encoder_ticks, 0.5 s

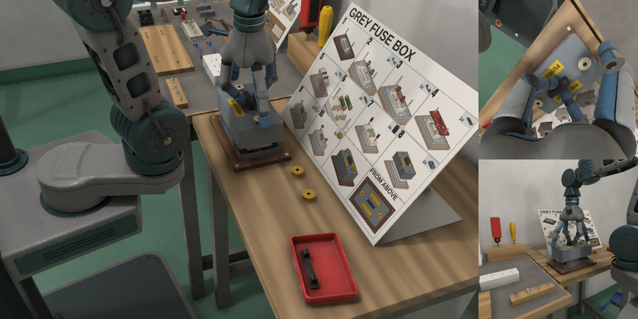R joints 27 -35 -20 123 0 77 19, 437 -44 113, 0 0 -100, 98 -19 0, 8, tips 0 -13 156, 98 0 155, 0 14 156, -99 0 156. Torso joints 455. Base. Camera 29 -737 633, 37 66 -65, 87 -49 0
2357,1648,1820,3452,2050,2919,2260,8,0,-13,156,98,0,155,0,14,156,-99,0,156,455,0,0,2048

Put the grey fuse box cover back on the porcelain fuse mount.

2357,1648,1824,3473,2050,2894,2260,0,0,0,149,98,0,155,0,-7,144,-99,0,156,455,0,0,2048
